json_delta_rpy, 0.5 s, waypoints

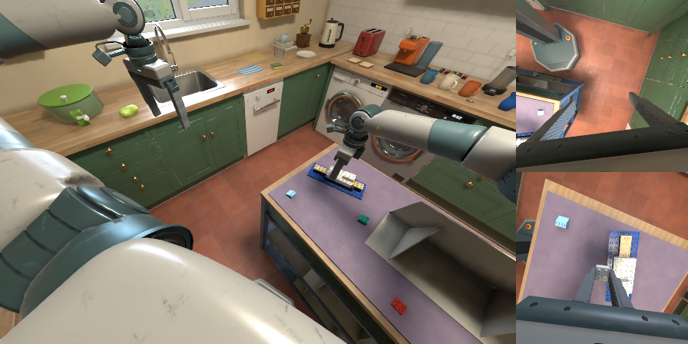R 666 -6 975, -2 0 -100, 99 -14 -2, 30. L 400 543 1204, 0 0 -100, 0 100 0, 128. Base. Camera 121 42 1532, 54 32 -78, 51 -86 0

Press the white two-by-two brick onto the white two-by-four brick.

{"right": {"position": {"x": 68.0, "y": -15.4, "z": -26.8}, "rotation": {"roll": -0.3, "pitch": -0.7, "yaw": 5.4}, "grip": 0.00}, "left": {"position": {"x": 0.2, "y": 0.4, "z": -0.3}}, "base": {"forward": -0.1, "left": -0.1, "turn_left": 0.0}}
